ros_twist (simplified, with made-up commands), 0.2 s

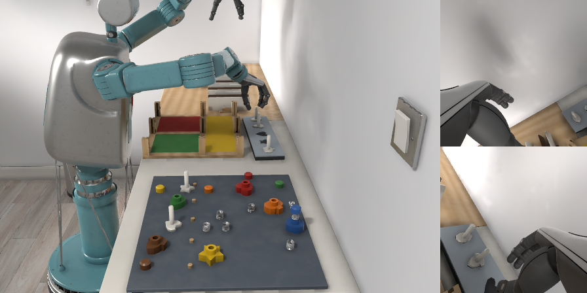R 609 -148 127, 10 2 -99, 98 19 11, 32, tips 15 23 124, 21 70 125, 4 71 125. L 561 81 413, 0 0 -100, -100 0 0, 96, tips 15 12 123, 21 -106 124, 4 -106 125. Base. Camera 103 -1614 652, 23 88 -41, 97 -25 0

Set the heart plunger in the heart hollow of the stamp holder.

right_twist: {linear: {x: -0.098, y: -0.202, z: 0.000}, angular: {x: -0.02, y: 0.05, z: -0.18}}
right_gripper: {position: 0.032}
right_thumb: {thumb_x: 0.000, thumb_y: 0.000, thumb_z: 0.000}
right_index: {index_x: 0.000, index_y: 0.000, index_z: 0.000}
right_middle: {middle_x: 0.000, middle_y: 0.000, middle_z: 0.000}
left_twist: {linear: {x: 0.000, y: 0.000, z: 0.000}, angular: {x: 0.00, y: 0.00, z: 0.00}}
left_gripper: {position: 0.096}
left_thumb: {thumb_x: 0.000, thumb_y: 0.000, thumb_z: 0.000}
left_index: {index_x: 0.000, index_y: 0.000, index_z: 0.000}
left_middle: {middle_x: 0.000, middle_y: 0.000, middle_z: 0.000}
cmd_vel: {linear: {x: 0.000, y: 0.000}, angular: {z: 0.00}}
